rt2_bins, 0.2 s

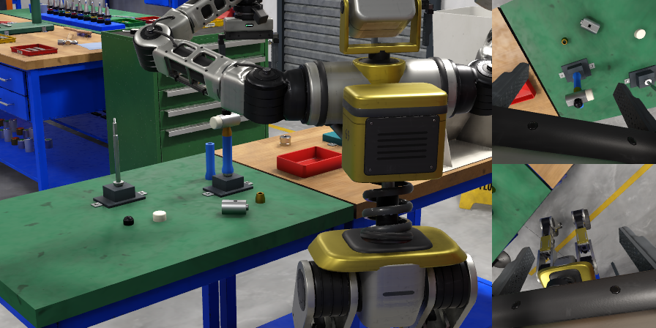R 316 -130 413, 0 0 -100, 0 -100 0, 110. L 393 213 345, 0 0 -100, 0 100 0, 110. Base. Camera -1447 438 689, 95 -11 -30, -12 -99 -1

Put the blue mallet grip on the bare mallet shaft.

0 128 128 128 128 128 128 0 128 128 128 128 128 128 0 128 128 113
